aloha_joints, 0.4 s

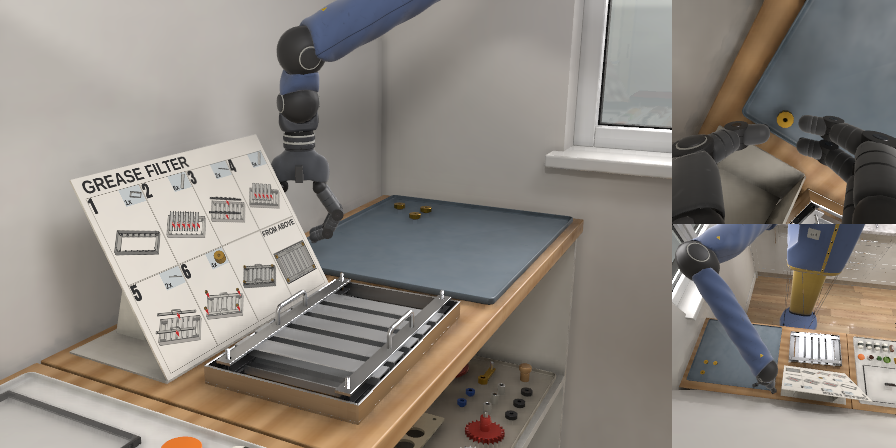R joints 97 21 -125 77 -59 13 -67, 896 -154 53, 0 0 -100, -82 -57 0, 32, tips 0 -28 158, 15 26 160, -15 27 160. Torso joints 843. Base. Camera 56 973 488, 54 -80 -28, -83 -56 -1
[1.697, 0.366, -2.180, 1.352, -1.036, 0.229, -1.165, 0.21, 0.000, -0.028, 0.158, 0.015, 0.026, 0.160, -0.015, 0.027, 0.160, 0.843, 0.000, 0.000, 0.000]

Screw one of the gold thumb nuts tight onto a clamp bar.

[1.691, 0.353, -2.199, 1.341, -1.021, 0.230, -1.160, 0.21, 0.000, -0.028, 0.158, 0.015, 0.026, 0.160, -0.015, 0.026, 0.160, 0.840, 0.000, 0.000, 0.000]
